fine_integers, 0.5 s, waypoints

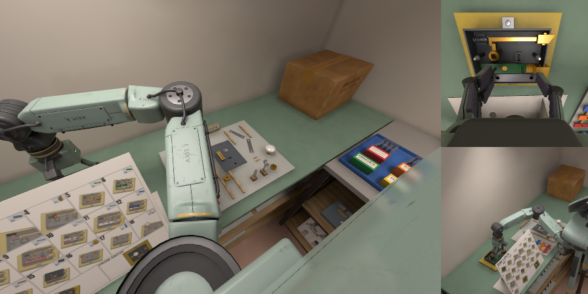R 685 211 85, 0 0 -100, 0 -100 0, 82. Base. Head -30 48. Camera 224 -39 546, 58 -34 -74, -50 -87 0
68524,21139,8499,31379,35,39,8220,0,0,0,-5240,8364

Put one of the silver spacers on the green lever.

68653,22529,7396,31425,54,88,7759,-8,5,0,-5238,8363
